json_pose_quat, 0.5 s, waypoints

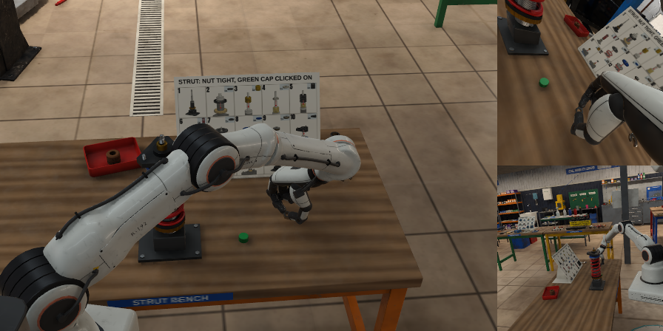R 636 -383 740, -2 -3 -100, 66 75 -3, 4, tips 25 48 154, 26 83 156, 9 64 91, -14 60 82, -31 58 74. Base. Camera -550 -407 1861, 77 9 -63, 13 -99 2
{"arm": {"position": [0.636, -0.383, 0.740], "rotation": [0.005, -0.355, -0.935, 0.016], "gripper": 0.004, "thumb": [0.025, 0.048, 0.154], "index": [0.026, 0.083, 0.156], "middle": [0.009, 0.064, 0.091], "ring": [-0.014, 0.060, 0.082], "little": [-0.031, 0.058, 0.074]}, "base": [0.000, 0.000, 0.000]}

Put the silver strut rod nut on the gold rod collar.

{"arm": {"position": [0.618, -0.335, 0.922], "rotation": [0.005, -0.336, -0.942, 0.014], "gripper": 0.000, "thumb": [0.025, 0.052, 0.153], "index": [0.026, 0.079, 0.155]}}
